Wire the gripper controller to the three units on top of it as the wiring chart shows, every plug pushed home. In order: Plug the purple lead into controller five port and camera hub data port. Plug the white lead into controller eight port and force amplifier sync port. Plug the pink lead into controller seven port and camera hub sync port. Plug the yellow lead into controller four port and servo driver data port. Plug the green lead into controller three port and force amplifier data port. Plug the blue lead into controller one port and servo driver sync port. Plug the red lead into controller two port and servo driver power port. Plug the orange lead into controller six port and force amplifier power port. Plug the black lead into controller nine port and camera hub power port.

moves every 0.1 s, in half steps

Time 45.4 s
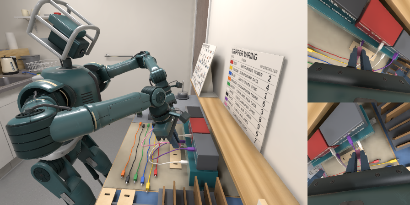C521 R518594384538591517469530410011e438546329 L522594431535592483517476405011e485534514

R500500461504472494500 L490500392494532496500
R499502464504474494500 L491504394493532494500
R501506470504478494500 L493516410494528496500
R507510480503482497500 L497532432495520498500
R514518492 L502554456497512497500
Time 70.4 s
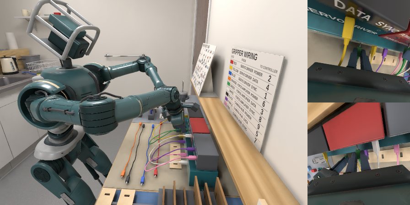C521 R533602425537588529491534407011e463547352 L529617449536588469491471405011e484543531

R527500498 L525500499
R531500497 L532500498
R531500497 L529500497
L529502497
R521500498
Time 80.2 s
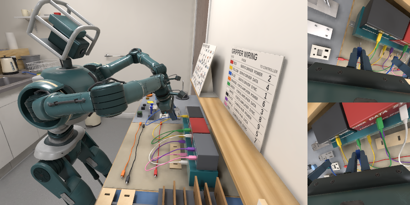C521 R524595444538589526485533407011e468540363 L526597477533592478497478403011e470533553

R527510524501488497500 L513550495499512498500
R523520515 L507568491500504500500
R521524509502498499500 L503572486500502500500
R519524505 L502566484
R515518505 L501548485
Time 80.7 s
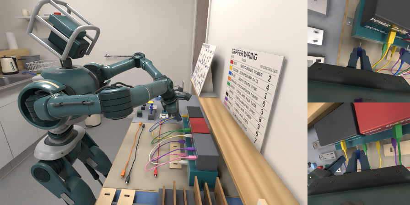C521 R530600449537588529491534407011e471545368 L528613474532592476490477403011e475540550

R510512503 L500530489
L498514494
L499504498
L500500500
hold
R502500499
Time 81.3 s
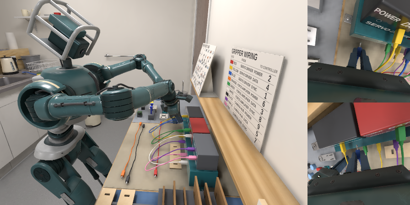C521 R531602449537588529491534406011e472546369 L528618473532591475490477403011e476541548

R511500500 L511500500
R517500500 L519500499
R517500500 L521502498
R517500500 L518500497
R521500498 L520500496
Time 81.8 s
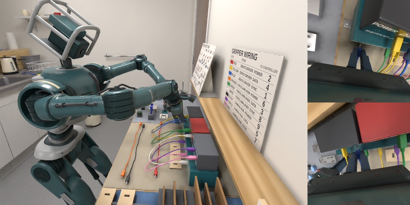C521 R535602449537588529491534406011e473547370 L532617473532592476490477403011e477542547

R527500498 L527502498e508500486
R532502498 L531502497
R529502497 L529502497
R529502497 L527502498
hold
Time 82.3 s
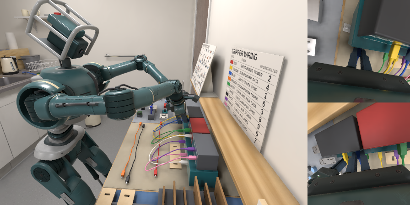C521 R538602448535589529491534406011e473548373 L534617472531592476490478403011e479543544

hold
R509502501 L508502499
R498502501 L498502501
R496502501 L496502500
hold
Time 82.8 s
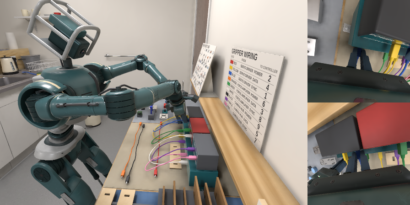C521 R538602448537588529491534407011e473547371 L534618472532591475490477403011e478542546

hold
R500502500500500500510 L501502502501500502510
R503502501500500500507 L503502501501500502507
hold
L503498501
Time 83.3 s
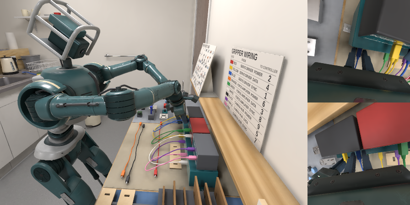C521 R538602449537588529491534407018e473548372 L535618473532592476491478403018e478542545

hold
hold
L500500500
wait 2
R495492498 L494492502
R490484495498502501500 L487482505500498500500
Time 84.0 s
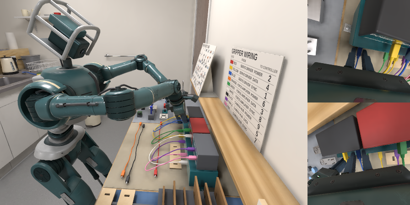C521 R537601448537588529491534406018e473547371 L534617473532592476491478403018e478542546

R482478492499506503500 L480466510500494500500
R479476491499512503500 L476450516501488502500
R485476489497522503500 L471436520503478503500
R487482488493528505500 L470430522503472503500e475452512
R486488482493532505500e495468510 L473436524503468503500
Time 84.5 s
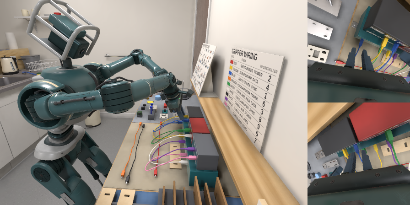C521 R533595445539590519473531409018e472541371 L527601478534592483509479403018e472533550

R483492468494534507500 L474448521504466505500
R476496449494534507500 L478466515506464504500
R469500432492534507500 L481484512506464504500
R465502421492534507500 L483496511504466505500
R461504416492534507500 L485502510504466505500
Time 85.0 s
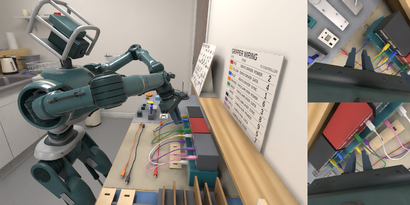C521 R525595428537593500443522421018e467535365 L521594482534594499542484411018e470526549

R461504416494534507500 L484504508504464505500
R463504416494534507500 L483504507505464502500
R463504416492534507500 L483504507505466502500e504482477
R461504416492534507500 L484504508504466505500e504484477
R459504417492536507500 L484504508504466505500
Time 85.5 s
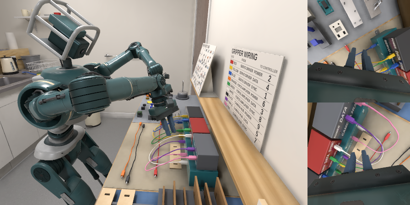C521 R515596405529594483419514443018e459533352 L517595484528595514570490429018e471522543

R459502417494536507500e466492462 L482504509504466505500
R461504416494534507500e464492463 L481502507504466505500
R461504416491534505500 L481504507503464503500
R461512423492534507500 L483512507505466502500
R465522432492534507500 L483522507506466504500
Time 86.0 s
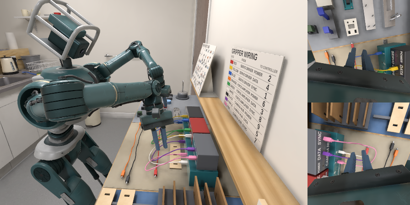C521 R504598382515594470404507472018e449533341 L511597486518595526590495456018e473521538

R472540444494534507500 L487542505504464505500
R479558457494534507500 L489560504504466505500
R483568468492534507500 L493570503503468503500
R488568479493530505500 L494568502503470503500e522528474
R490554487495522504500 L494554502503478503500
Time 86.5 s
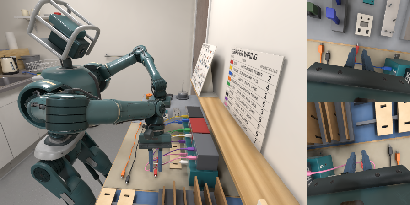C521 R499614373500592462400501502018e450540339 L509614487505594534599500485018e479527531

R494534490496514501500 L496534501501486502500
R496516495 L498516501500494500500
hold
hold
hold
R500508500501502502500 L500510500500498500500
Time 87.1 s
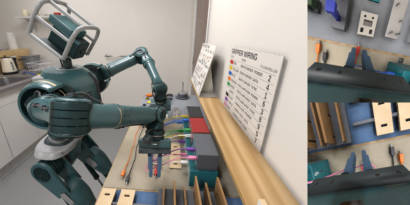C521 R498617372498592461400500506018e451542340 L508617488504594534599500489018e480530529

R500520500501504502500 L500518500e508520503
R498530501500506500500 L500524500500496500500e509528507
R500534504 L500524500e508526503
R500526517 L500518500
R503514529e521500522 L500514500
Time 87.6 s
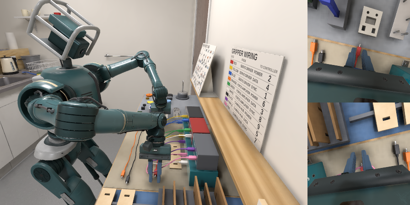C521 R498624373496592461400500510018e454545342 L508623487503594534600500492018e482535530

R504504539 L500512500
R505500541 L500510500
R504502537 L500510500
R502504533 L500510500
R502506523 L500508500
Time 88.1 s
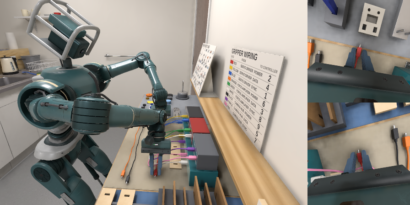C521 R499625384496592461400500510018e460545348 L508626488503594534600500492018e483537529

R502508510 L502506499
hold
hold
R500502500500502500482 L501502497500500500482
R500500500 L501500497
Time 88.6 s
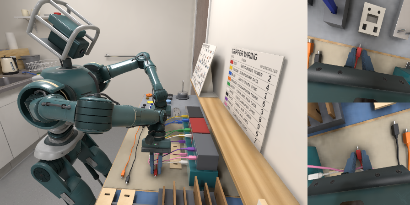C521 R499626385496592461401500510017e461546349 L508626488503594535600500492017e483537529

hold
hold
L501500502
hold
hold
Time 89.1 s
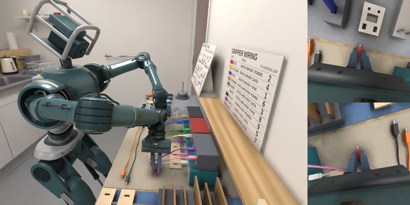C521 R499626385496592461401500511011e461545349 L509626487503594534600500492011e483537529

hold
R496490501500498500500 L496490500497502499500
R490478502502494499500 L489478500497504499500
R472466506503486497500 L472466500497512497500
R456460508503480497500 L455460500497520497500
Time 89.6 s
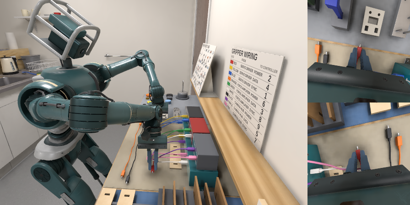C521 R495621386501593462400502503011e459543347 L504621487507595532599498485011e481534532

R446462515503474497500 L446462499496526495500
R447468523505468496500 L448470499493532494500
R468476534504468494500 L469476497492534495500
R496478545504470494500e505480513 L496478495493534494500
R518480553505468496500e516480524 L519482493493534494500
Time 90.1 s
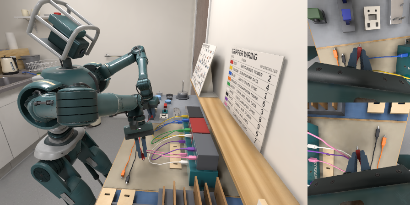C521 R487613395516594468404507474011e454538344 L497613486521595521589491456011e475528541

R530482555505468496500 L531482492493534494500
R533482556504470494500 L535480491491534493500
R533480558506470493500 L535480491491534493500
R533480558506470493500 L535480491493534492500
R535480557504470494500 L534480489493534492500
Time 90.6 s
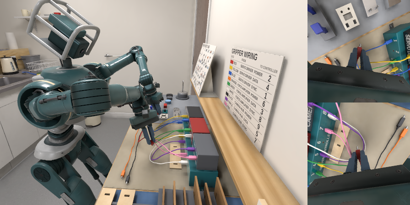C521 R496607411528594479416514448011e460535352 L506608484531595505569481430011e472528548

R533482558504470494500 L534482489493534494500e485500523
R533480558506470493500 L535480491493534492500
R533480558506470493500 L532480490491534493500
R533480556504470494500e512492525 L532480490492534495500
R533480558504470494500e512492525 L532482490493534494500
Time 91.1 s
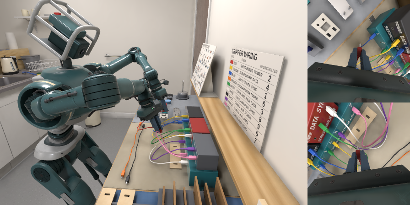C521 R505602427537592492435520426011e464534359 L515602481536593487542472414011e468530554

R531478559506468493500e512496525 L531480490493534492500
R531480559506468493500 L531480490493534492500
R531480559506470493500 L532480490493536492500
R531480559504470494500 L531480490491536493500
R531480557504470494500 L531480490491534493500
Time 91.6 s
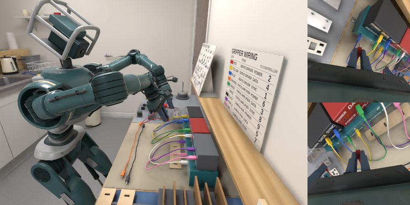C521 R513597442542591507458526413011e468534367 L523597478535589470512464408011e466535559

R534482553506470493500 L532488488493530494500
R535486546507470495500 L533500485496526495500
R540490536504472494500 L533516481497518497500
R539496523504474494500 L531526481497510499500
R531500514505480496500 L524526484499504498500
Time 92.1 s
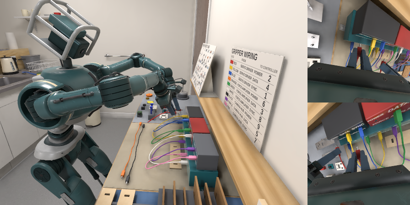C521 R524594454542588524487532406011e471538371 L533600474530586459491459409011e471540556

R522502507503488497500 L516520487
R511500502501494497500 L508512493
hold
hold
hold
hold
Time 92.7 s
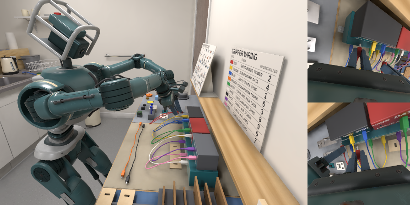C521 R526594454542587526491533406011e471539371 L534602472531586459491459409011e473541554

R501510502
R504522505
R507538506
R507548508
R504554509500500500500
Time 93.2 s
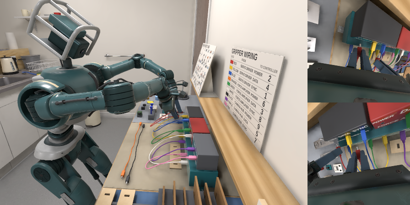C521 R527601455542587526491533406011e473543373 L534602472531586459491459409011e473541554

R502558512
R504556520
R503552525e511522528
R502540521e508512525
R501526514e505510518 Le499494498
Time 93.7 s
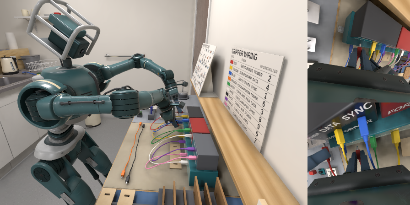C521 R528616460542587526491533406011e475550379 L534602472531586459491459409011e473541554

R500512506
hold
R500500500
hold
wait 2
R508498499 L508500499
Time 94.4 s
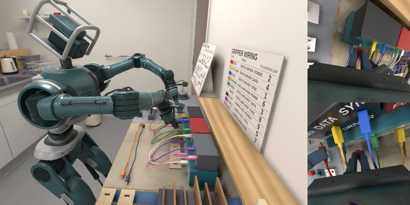C521 R528617461542587526491533406011e476551380 L534602472531586459491459409011e473540553

R519498499 L517500500
R519500499 L519500499
R517500500 L516500498
R517500500 L516500498
R519500499 L519500499
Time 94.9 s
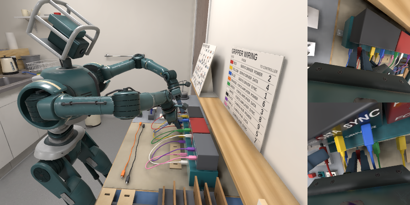C521 R532617461542587526491532406011e476552381 L538602472530586459491459409011e474541551

R523500498 L523500499
R527500498 L527500498
R527500498 L525500499
hold
hold
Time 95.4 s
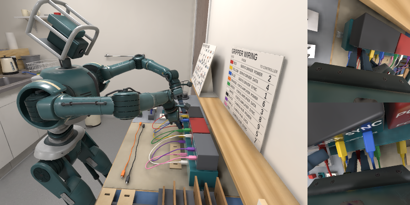C521 R534617461540588526491532406011e476553382 L540602472529587459491460409011e475542550

R508500499 L506500500
R500502500 L498502501
R498500501
L498500501
hold
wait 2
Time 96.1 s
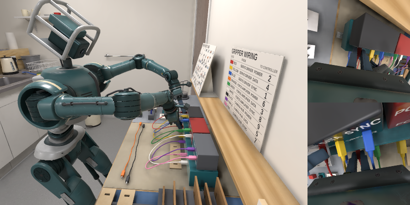C521 R534617461542587526491533406011e476552381 L540602472531586459491459409011e475542551

R498500501
R496500501
hold
hold
R498500501501500502510 L498500501501500502510
R498500501501500502507 L500500500501500502507
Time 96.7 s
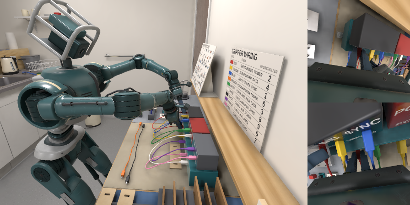C521 R534617461542587526491533406016e476552381 L540602472530586459491459409015e475542551

L500500500500500500500
R500500500
hold
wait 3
R495492498 L495494504
R487482494 L490486508
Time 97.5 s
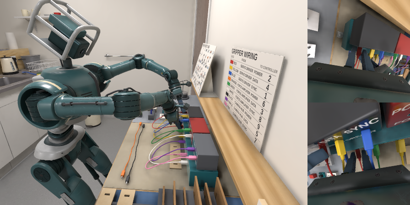C521 R533616461541587526491533406018e476552381 L539601472530586459491459409018e475541551

R477466490498506501500 L485478512501494502500
R468452484496514501500 L484476515503486503500
R464442480495522504500 L486478514506478504500
R463434476496528506500 L490482513507472506500e492466495
R462438470494532507500 L487488511507468506500
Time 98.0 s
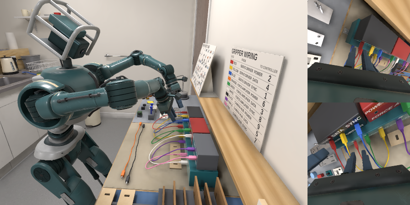C521 R524601455543589516472530409018e473541377 L536595476534589468510463408018e472535552

R460448462494534507500 L481492512508466505500
R453466452495536508500 L469496510509466507500
R451482440495536508500 L457500510507466508500
R448496432494534507500 L449502511507464508500
R447502430494534507500 L444504511507464508500
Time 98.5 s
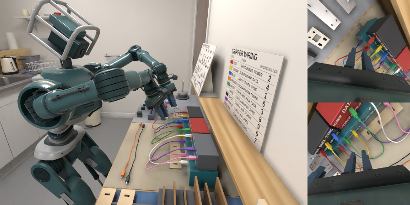C521 R510595440540592497442523422018e469532370 L525595479536593488543472414018e470528550

R446506429495536508500e477482464 L442506510509466507500e492470486
R446508427495536508500 L440504511509466507500e492468484
R444506427494536507500 L440504511507464508500
R445506429492536507500 L439506509507464508500
R445510429493534509500 L442510510507466508500
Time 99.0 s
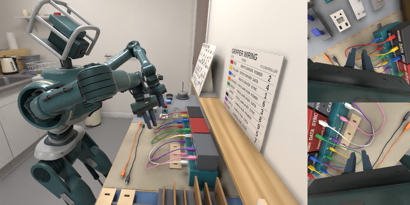C521 R495596420530593480418515445018e462529360 L508596482531595506570482431018e468521546

R445514431495534508500 L442514510507466508500
R446522433495536508500 L443522509509466507500
R449532436494536507500 L445532508509466507500e511488468
R450540438494534507500 L445540508507464508500e515494466
R451544440495534508500 L445542508507464508500e517500467
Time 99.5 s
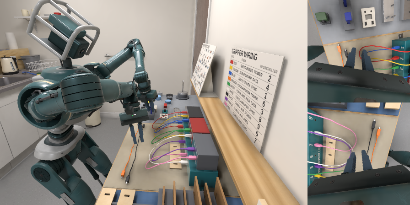C521 R481604402515594468404507474018e456531349 L492604484520596522590491458018e470518539

R452544442495536508500 L445544508507466508500
R452544442494536507500 L446544506507466508500
R452540443494532507500e477518468 L449542507507466506500
R457536450496530506500 L455538507507470506500
R467528464495522504500 L465528503506478504500
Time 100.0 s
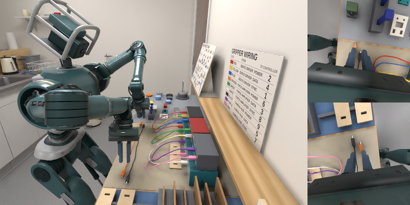C521 R469614388500593462400501503018e450537340 L480615486507594532599498484018e476521531

R480518476497514503500 L477518502503486503500
R491508488 L488508502501492502500
R497502497 L496502501
hold
hold
R500500500500502500500
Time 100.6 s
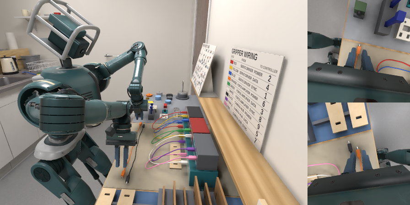C521 R466617384496592461400500509018e448539338 L477617487503594534600500491018e477522529

hold
R500504500 L500504500
R503512501 L500512500
R504520500 L502520499
R504528500 L503528501
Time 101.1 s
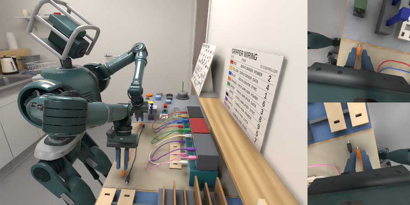C521 R467620384496592461401500510018e449540338 L477620487503594534600500491018e478523529

R503530501 L500530500
R500526500 L500528500
R500520500 L500522500
R500514500 L500514500
R502508499 L500508500e504512505
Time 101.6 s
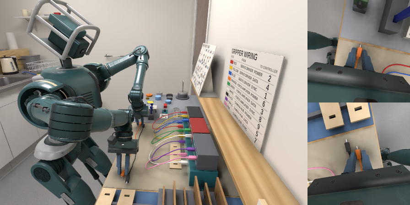C521 R467626384496592461401500510018e451544339 L477626487503594534600500491017e480527527

R500504500
hold
hold
R500500500500500500482 L500502500500500500482
hold
L502500499
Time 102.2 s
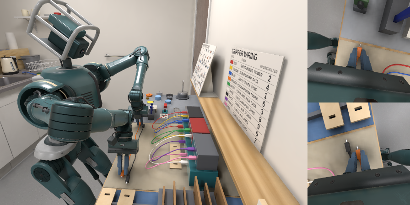C521 R467626384496592461401500510011e451544339 L477626487503594534600500491011e481528527

hold
hold
hold
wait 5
R502500499
hold
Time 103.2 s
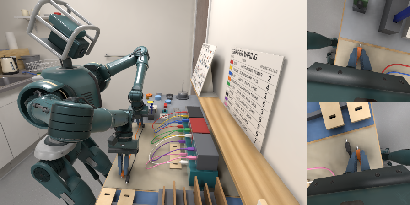C521 R467626384496592461400500510011e451544339 L477626487503594534600500491011e481528527

hold
hold
R499490503500498500500 L499490498
R500478504500496500500 L499478496500504500500
R500464506502492499500 L498464494497510499500
R501452508501484497500e487466499 L498454490497516497500
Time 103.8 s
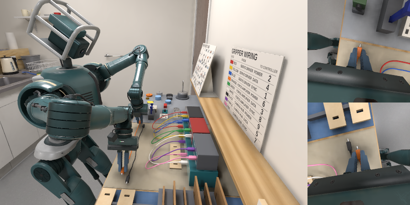C521 R467621385498592462400500507011e450542339 L477621486505594533599499488011e479526529

R502450512503476497500 L501450485496524495500
R507452517503472497500 L505452481494532496500
R517462515504470494500 L518460474494534496500
R527470515504470494500 L529470469494534496500
R537478511505470496500 L538478466493534494500
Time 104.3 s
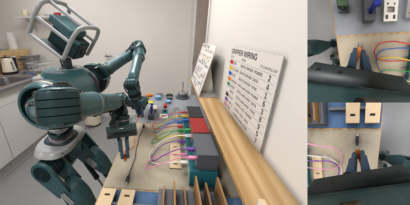C521 R471609389512593466402505481011e447535338 L480610480517595525592494460011e475520531

R543484511504468494500 L546484463493536494500e499494496
R546486512504468494500 L547486460493536494500
R544484513504468494500 L547486460493536494500
R543484511504468494500 L545486461493534494500
R544484513504470494500 L545484461493534494500
